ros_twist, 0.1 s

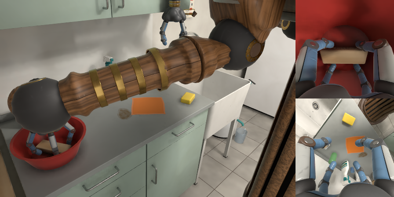R 659 -158 373, 0 0 -100, 0 100 0, 107, tips 0 -69 179, 58 0 179, 0 58 179, -58 0 179. L 630 592 33, 1 1 -100, -17 -99 -1, 100, tips 0 60 179, 59 0 179, 0 -60 179, -59 0 179. Camera -154 727 664, 66 -57 -49, -65 -76 1

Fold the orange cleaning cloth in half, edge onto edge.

right_twist: {linear: {x: 0.000, y: 0.000, z: 0.000}, angular: {x: 0.00, y: 0.00, z: 0.00}}
right_gripper: {position: 0.085}
right_thumb: {thumb_x: 0.000, thumb_y: 0.036, thumb_z: 0.000}
right_index: {index_x: -0.026, index_y: 0.000, index_z: 0.000}
right_middle: {middle_x: 0.000, middle_y: -0.026, middle_z: 0.000}
right_ring: {ring_x: 0.026, ring_y: 0.000, ring_z: 0.000}
left_twist: {linear: {x: 0.000, y: 0.000, z: 0.000}, angular: {x: 0.00, y: 0.00, z: 0.00}}
left_gripper: {position: 0.100}
left_thumb: {thumb_x: 0.000, thumb_y: 0.000, thumb_z: 0.000}
left_index: {index_x: 0.000, index_y: 0.000, index_z: 0.000}
left_middle: {middle_x: 0.000, middle_y: 0.000, middle_z: 0.000}
left_ring: {ring_x: 0.000, ring_y: 0.000, ring_z: 0.000}
